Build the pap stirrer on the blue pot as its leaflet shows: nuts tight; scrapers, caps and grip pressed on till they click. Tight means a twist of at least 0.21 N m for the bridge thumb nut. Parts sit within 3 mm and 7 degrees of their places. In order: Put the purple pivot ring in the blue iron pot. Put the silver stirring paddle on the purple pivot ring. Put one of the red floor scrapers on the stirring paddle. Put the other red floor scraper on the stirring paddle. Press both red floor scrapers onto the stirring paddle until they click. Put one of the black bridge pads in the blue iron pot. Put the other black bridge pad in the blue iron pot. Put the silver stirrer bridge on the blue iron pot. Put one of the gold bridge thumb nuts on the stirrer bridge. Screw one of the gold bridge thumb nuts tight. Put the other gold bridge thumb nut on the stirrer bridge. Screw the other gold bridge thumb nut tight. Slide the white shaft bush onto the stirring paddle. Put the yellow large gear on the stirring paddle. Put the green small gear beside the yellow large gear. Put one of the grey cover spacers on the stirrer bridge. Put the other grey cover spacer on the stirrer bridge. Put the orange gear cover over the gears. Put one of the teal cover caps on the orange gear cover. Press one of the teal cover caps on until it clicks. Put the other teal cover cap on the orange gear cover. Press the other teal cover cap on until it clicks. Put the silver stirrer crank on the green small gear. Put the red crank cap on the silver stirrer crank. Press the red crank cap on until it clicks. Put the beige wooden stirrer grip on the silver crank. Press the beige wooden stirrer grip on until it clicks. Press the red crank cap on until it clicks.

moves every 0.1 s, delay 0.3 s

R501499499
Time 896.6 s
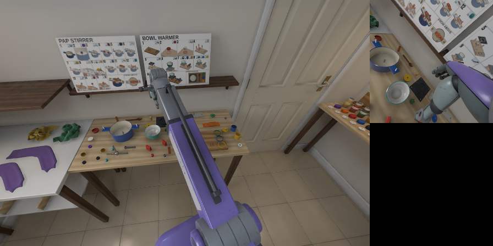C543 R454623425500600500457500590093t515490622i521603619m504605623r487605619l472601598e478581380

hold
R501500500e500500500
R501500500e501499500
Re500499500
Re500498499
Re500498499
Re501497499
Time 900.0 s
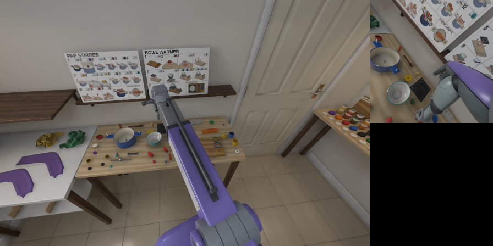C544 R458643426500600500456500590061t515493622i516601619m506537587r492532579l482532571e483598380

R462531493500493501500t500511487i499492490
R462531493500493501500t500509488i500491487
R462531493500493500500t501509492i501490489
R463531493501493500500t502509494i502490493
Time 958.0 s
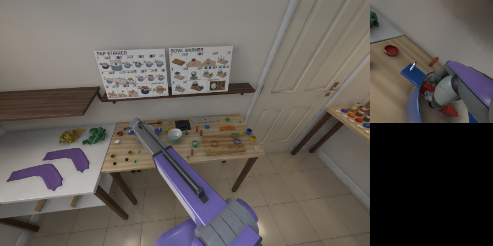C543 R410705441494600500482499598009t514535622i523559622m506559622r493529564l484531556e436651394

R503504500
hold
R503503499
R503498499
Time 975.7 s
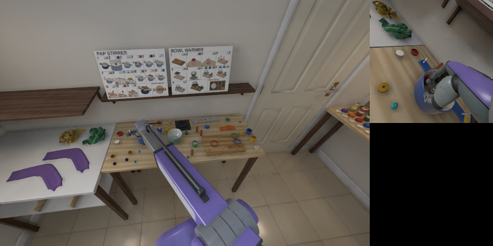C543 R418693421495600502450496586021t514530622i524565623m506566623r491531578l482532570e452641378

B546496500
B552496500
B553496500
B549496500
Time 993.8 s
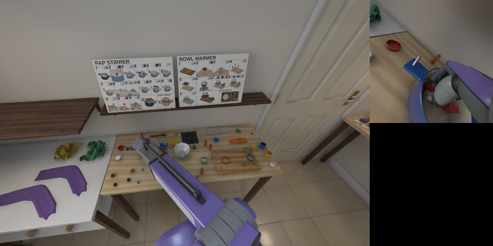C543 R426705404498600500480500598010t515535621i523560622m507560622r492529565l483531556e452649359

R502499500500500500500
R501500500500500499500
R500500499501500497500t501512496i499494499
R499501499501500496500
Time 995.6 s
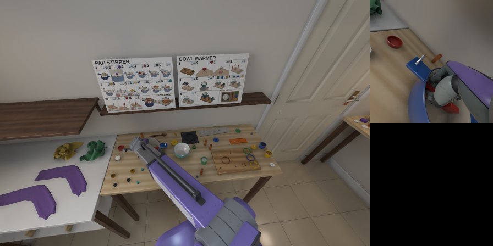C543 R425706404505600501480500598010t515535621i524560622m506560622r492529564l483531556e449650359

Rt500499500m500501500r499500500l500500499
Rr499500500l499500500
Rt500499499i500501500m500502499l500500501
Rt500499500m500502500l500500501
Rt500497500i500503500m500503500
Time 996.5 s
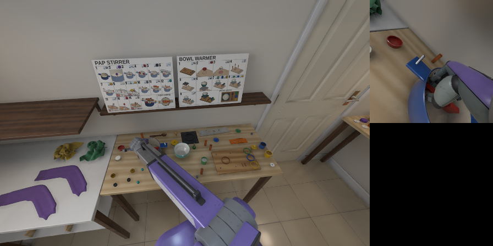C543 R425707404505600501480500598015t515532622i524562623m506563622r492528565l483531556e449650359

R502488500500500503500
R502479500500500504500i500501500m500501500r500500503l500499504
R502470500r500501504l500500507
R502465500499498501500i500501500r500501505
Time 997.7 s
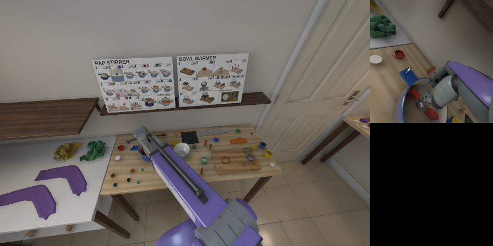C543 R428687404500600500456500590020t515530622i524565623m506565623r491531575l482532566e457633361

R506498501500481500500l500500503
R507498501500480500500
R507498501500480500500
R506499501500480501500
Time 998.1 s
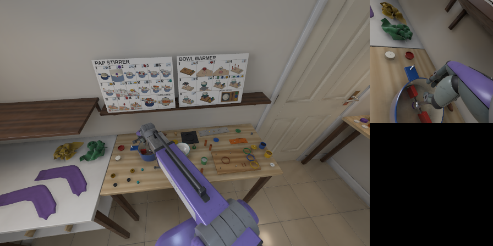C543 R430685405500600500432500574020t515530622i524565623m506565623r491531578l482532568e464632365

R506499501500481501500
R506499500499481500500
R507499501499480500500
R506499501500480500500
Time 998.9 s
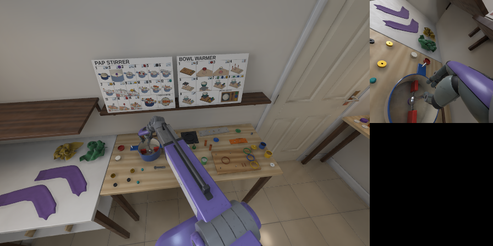C543 R434685406500600501403500525020t515530622i524565623m506565623r491531578l482532570e473632379

R506498501499481500500
R505498501500485500500
R504498500500488500500
R503499500499493500500
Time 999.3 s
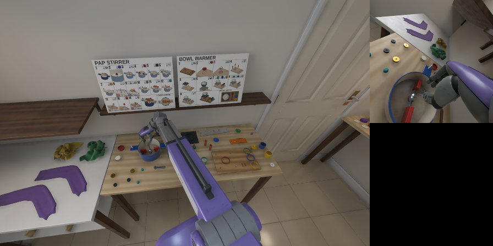C543 R436685406500600500400500496020t515530622i524565623m506565623r491531578l482532570e474632387

R502499500499497500500
hold
hold
R501507499500499500500t500498500i500503500m500503500
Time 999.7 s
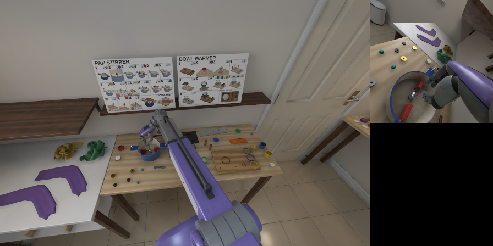C543 R437684407500600500402500481020t515530622i524565623m506565623r491531578l482532570e474631392

R501515499t500494500i500506500m500506500
R500518499t500491500i500509500m500509500
R500517499t500489500i500511500m500511500
R501516500t500489500i500511499m500511500
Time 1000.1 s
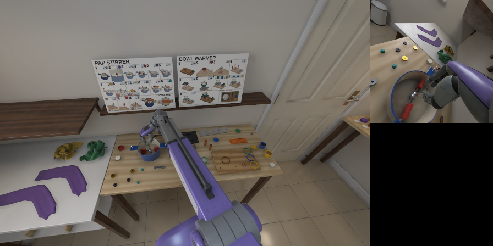C543 R437686406500600500402500480022t515529622i524566623m506566623r491531578l482532570e474632393

R501515500t500488500i500511500m500511500
R501515499t500488500i500511500m500511500
R501515499i500508500m500508500
R501515500
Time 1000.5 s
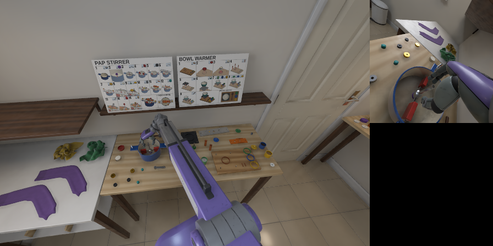C543 R437694406500600500402500480048t515517622i524579623m506579623r491531578l482532570e474639393

R501514500
R501509500i500501500
R501505499
R501503499501502499500
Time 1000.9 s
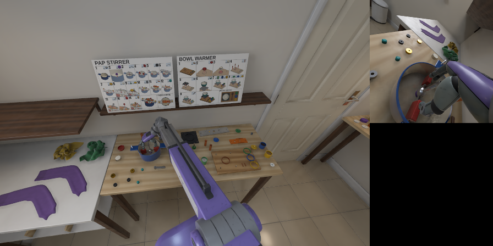C543 R437701406500600500402500480067t515507622i524588623m506588623r491531578l482532570e474645393

R501503500501505499500
R501502500500507500500
R501502500500506500500t500499500
R501504500500504500500
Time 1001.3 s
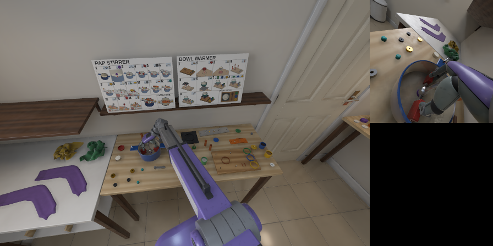C543 R437703407500600501402501482068t515507622i524589623m506589623r491531578l482532570e473647393

R501505500
R501506500t501499500
R501507500
hold
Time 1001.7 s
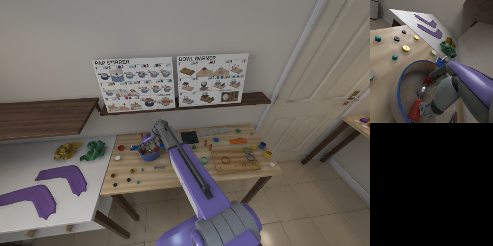C543 R437703407500600501401500489068t514506622i524589623m507589623r491531578l482532570e474647391

R501507500
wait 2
R501508500
R501509500t502499500
hold
Rm500499501
R501504500
R501499500
R501489500t501499501
R501478499t501499501
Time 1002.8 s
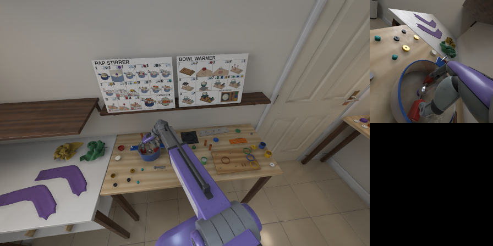C543 R437703407500600501401500489068t515506621i524589623m506590622r491531578l482532570e474647391

R501466499t499500500
R500460499t499501500
R501465500m500501500
R501475500
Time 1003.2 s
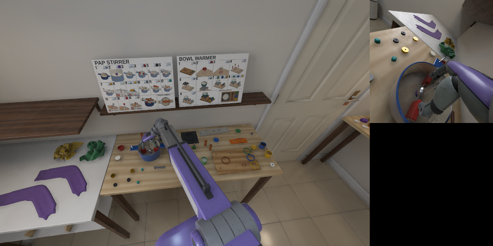C543 R437699406500600501401500489069t516505622i524589623m506589623r491531578l482532570e474643390

R501486500
R501494499
hold
hold
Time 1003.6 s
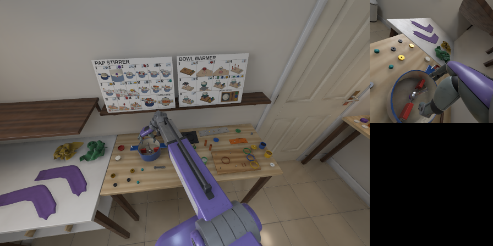C543 R437685407500600501401501489068t515506622i524589623m506589623r491531578l482532570e474632390

hold
Rt500498500i499502499m500495499
Rt500494500i497507498m499481496
Rt500488500i494512497m498464486
Rt500487500i494512496m500457471
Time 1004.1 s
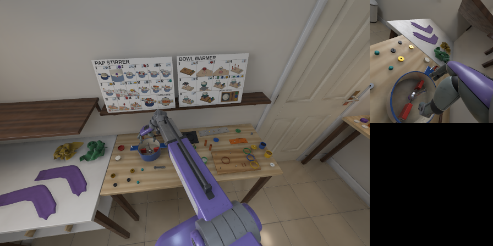C543 R437684406500600501401501489068t515506622i524589623m506589623r491531578l482532570e474631390

Rt500490500i495508497
Rm501485483
Rm501494492
Rm500496492
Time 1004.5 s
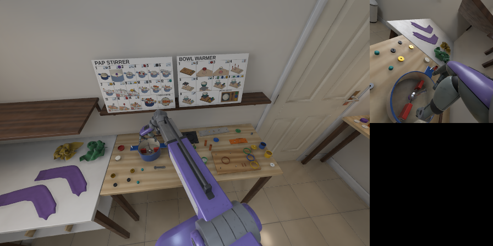C543 R437684406500600501401500489066t515494622i518601619m505547603r491531578l482532570e474631390

R500500498t500502500i500499501
R494501491500503500500t500505500i500495502
R487503481500506500500t500508499i500492502
R480504469500510500500t500510500i499491503
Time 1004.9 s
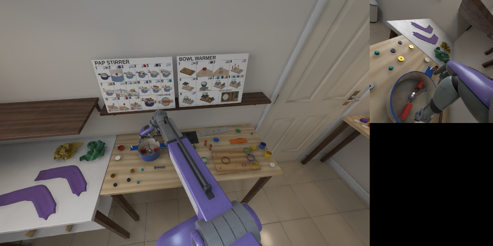C543 R437684406500600501401500489065t515490622i516603619m506537589r491531578l482532570e474631390

R474505462500513501500t500510499i499491501
R471507457500514501500t500511493i499492496
R470508455500514501500t500511488i500491491
R469507454500514500500t500509487i501491486
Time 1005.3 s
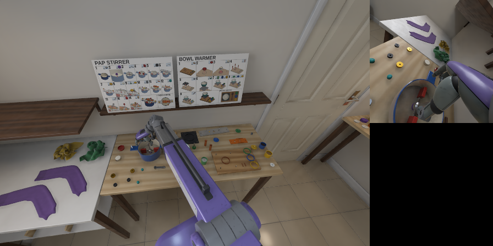C543 R430685397501600500400501500051t515500622i515594621m506536587r491531578l482532570e471632381

R469507456500514500500t501509490i502490487
R469507455500515501500t501509493i501490492
R470507455500515501500t501508496i500495498
R471506456500514501500t501506499i501494498m500499499r500500498l501500500
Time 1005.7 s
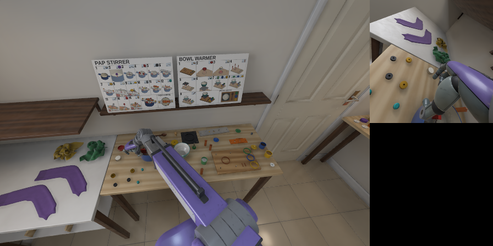C543 R417689379501600500402501521031t515513610i515582611m506536587r491531578l482532570e462634360

R470507456500514501500t500501500i500498500m500500501r500500499l501500501
R470507457500514501500t500502499i500496499m500500501
R472508461500513500500t500505498i501494498m500500499r500499498l500500499
R481512473500509500500t500499500i500499500m500501500r500500499l500500501
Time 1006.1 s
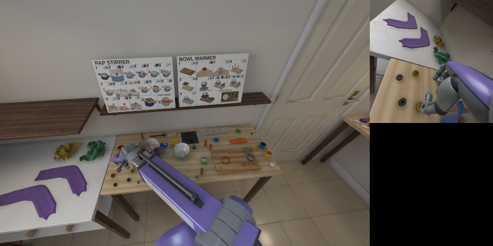C543 R404692360500600500409500541018t517522605i517574605m506536586r491531578l482532570e451637339

R491516486t501500500i500499500l500500501
R497512495499502501500t500499500i500501501r500500501
hold
hold
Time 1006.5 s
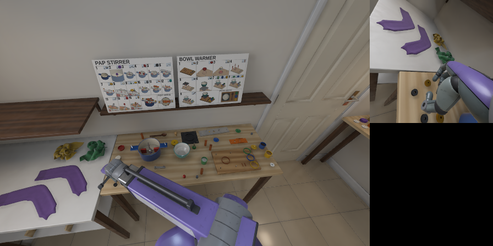C543 R394697346501600501416500555014t517524604i517571605m506536586r491531578l482532570e441640323

Rr500500499
R501500500
R501508500
R501518500
R500528501
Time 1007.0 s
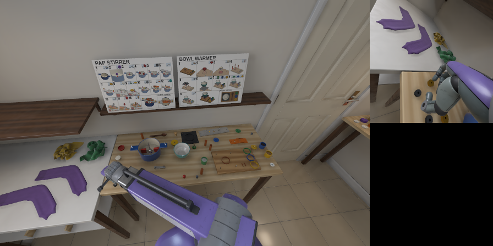C543 R394699346500600500417500556015t517524604i517571605m506537586r491531579l482532571e440643321

R500533502
R500531502501500500500
R500526501
R501518500
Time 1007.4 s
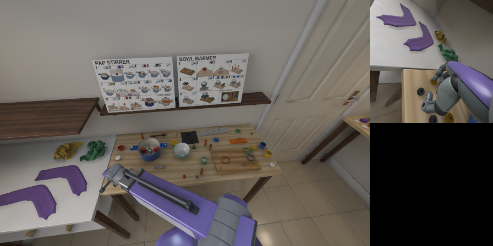C543 R393707346500600500417500556015t517524604i517571605m506537586r491531578l482532571e439649322

R501511499
R501506499
hold
hold
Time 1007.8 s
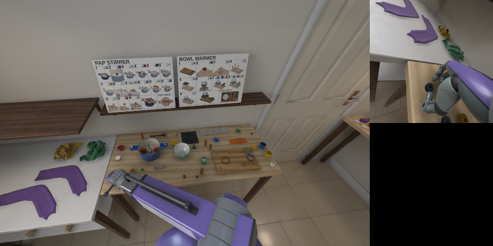C543 R393718346500600501417500556015t517524604i517571605m506537586r491531578l482532571e439658322

R501500500t500503500i500497500
Rt500505500i500496500
hold
Ri500496500
Rt500502500i500496500
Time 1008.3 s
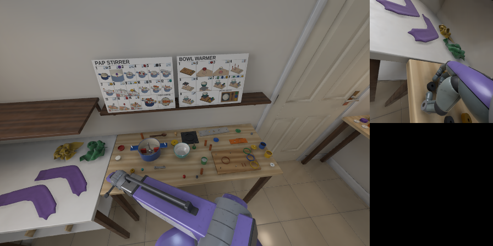C543 R393719346500600501417499556013t517525604i517570605m506537586r491531578l482532571e438660322

hold
Rt500502500i500496500
Rt500503500i500496500
hold
Rt501500499i500499500l501500500
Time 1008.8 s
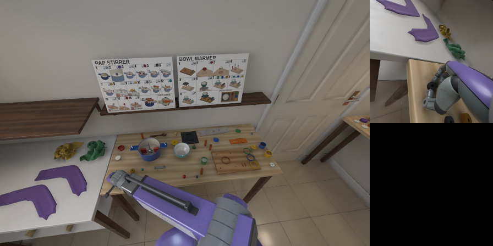C543 R393720346500600501417500556006t517530604i518565604m506537586r491531578l482532571e438660322

Rt501502498i501497499m500498496r500499496l501500497
Rl502499496
Rt500504499i500496499m500498496r500499496
Rm501498496r500499496l502499496
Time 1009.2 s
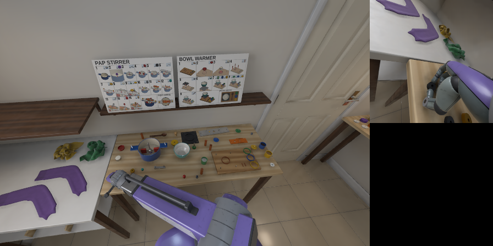C543 R393719346500600501417500556005t517531604i518564605m506537586r491531578l482532570e438660322

R501498500i500495499m501498496r500499496l501499496
R501496500i501496498m500499496r500499496l501499496
R501493500m500499496r500499496l501500497
R501490500m500499496r500499496
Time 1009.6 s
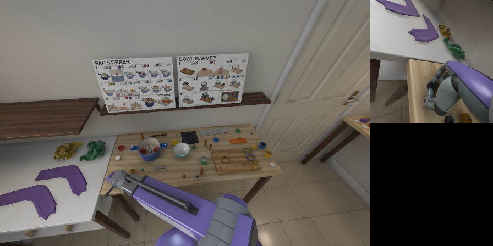C543 R393719346500600501417500556002t517531604i518563604m507534581r492530574l483531565e438660322

R501488500t500504498m500499496r500499496l501501498
R501486500
R500484500
R500484500m500501498r500500497l500500499
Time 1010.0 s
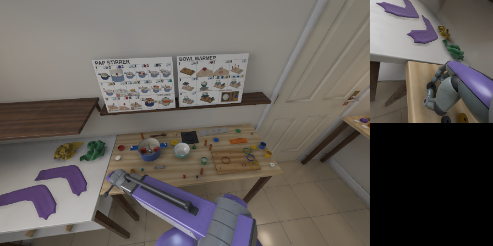C543 R393716346500600501417500556001t517531604i519563604m507532576r492529570l484530561e439658322

R501488500
hold
hold
hold
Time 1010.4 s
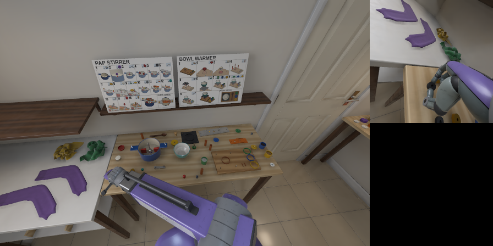C543 R393711346500600501417500556001t517532604i519563604m507533573r492528568l483531559e439653322

R501488500
R502476502
R510471512
R518473523500501500500
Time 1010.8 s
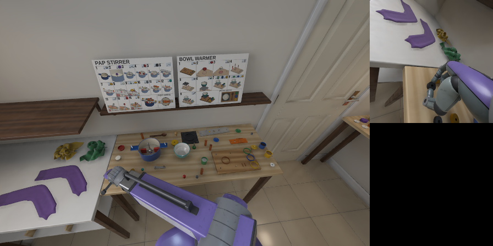C543 R393710346500600501417500556001t517532604i519563604m507533572r492528567l483531558e439652322

R526480533499502500500
R531487539499503500500
R534492540500503500500
R534493540501503500500
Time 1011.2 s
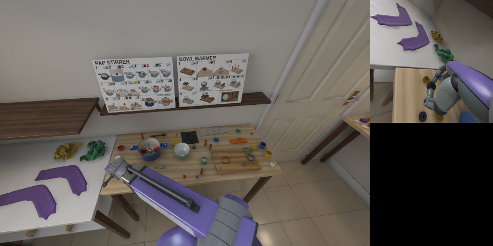C543 R398698352500600501417500556001t517532604i519563604m507533572r492528567l483531558e442643325

R536494539500503500500
R538494538500503500500
R540494537500503500500
R541494536
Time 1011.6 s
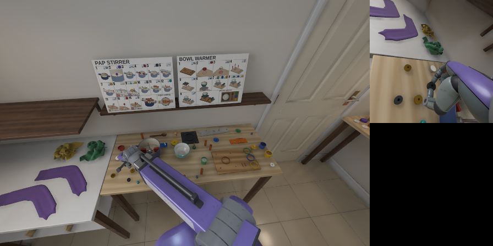C543 R412695369500600500420500560001t517532604i519563604m507533572r492528567l483531558e453640338

R541494534501502500500
R542493533500503500500
R544493532500503500500
R544493531500503500500
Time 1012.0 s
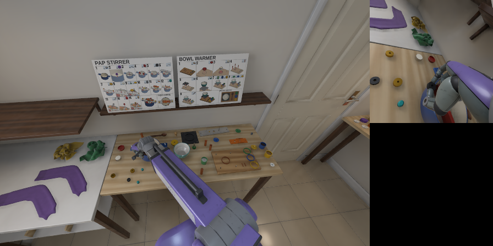C543 R428693385499600499422500562001t517532604i519563604m507533572r492528567l483531558e466638350

R545493529500503500500
R545493528500503500500
R544494526500503500500
R540495523501503500500
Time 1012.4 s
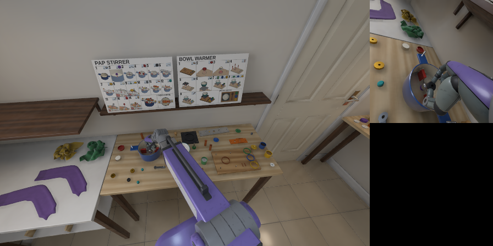C543 R446690398498600499424499565001t517532604i519563604m507533572r492528567l483531558e480636360

R530501516
R519506510500501499500
R509506504
hold
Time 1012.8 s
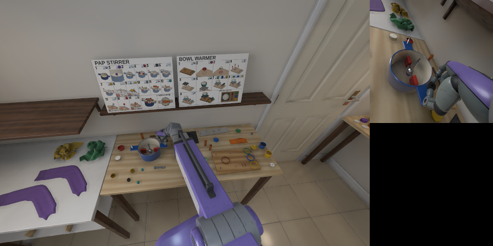C543 R463688408497600499427499568001t517532604i519563604m507533572r492528567l483531558e494635368

hold
hold
hold
R500500500501500500500
hold
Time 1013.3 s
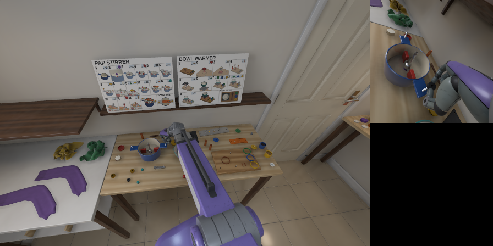C543 R466690410498600499427500569001t517532604i519563604m507533572r492528567l483531558e497636371

R500502499
R500504499
R500505499
R500504500
R501504500
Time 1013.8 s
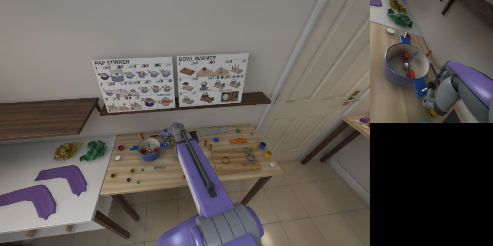C543 R466691410498600500427499569001t517532604i519563604m507533572r492528567l483531558e497636370

R501504500
hold
hold
hold
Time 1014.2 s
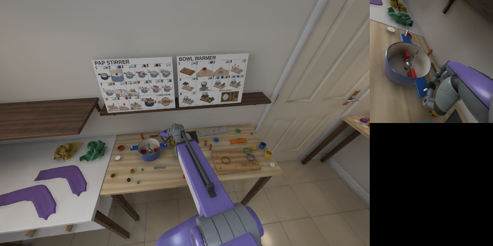C543 R466693410498600500427499569001t517532604i519563604m507533572r492528567l483531558e497638370

R501506499
R501512499501500501500
R500514499
R501512499
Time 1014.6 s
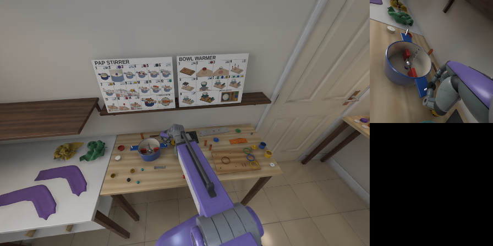C543 R466694410498600500427499569001t517532604i519563604m507533572r492528567l483531558e497639370

R501507499
R501503499
hold
hold
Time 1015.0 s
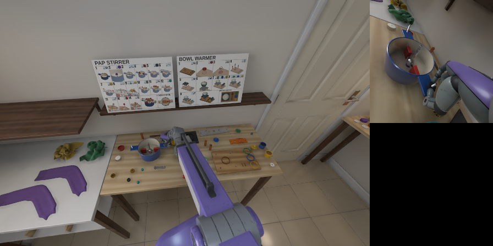C543 R466699410497600501427498569001t517532604i519563604m507533572r492528567l483531558e497644370

Rt501502499i500497499
Rt500501500i500499500
Rt500499500i500501500r500500501
Rr500500501
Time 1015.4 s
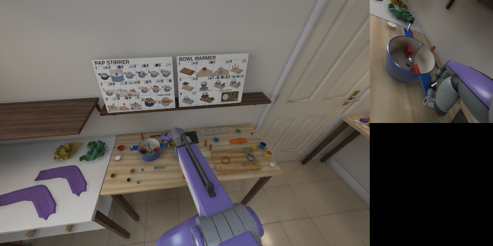C543 R466700410498600500427498569001t517532604i519563604m507533572r492528567l483531558e497644370

Rt500499500r500500499
Rt500498500i500501500r500500499
Rt500496501i500503500
Rt500493501i499506500m500501504r500500503l500500502
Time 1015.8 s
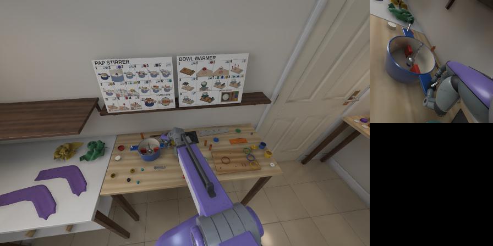C543 R466700410498600500427498569003t517531604i518565605m507533572r492528568l483531558e497644370

Rt500495500m500502508r499502505l500499505
Rm500502511r499502506l499501508
R501497500m500502509r499502506l499501506
R501488500l500501504
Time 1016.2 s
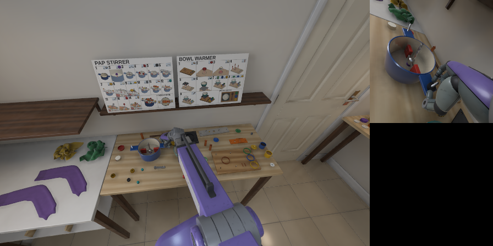C543 R466700410498600500427498569009t517527605i518568605m507533573r492528568l483531559e497644370

R499478498m499501503r500501503l500501502
R492474491500495500500r500501502l500501502
R484476484500490500500m500501502l500501502
R477487477500485500500r500500501l500501504
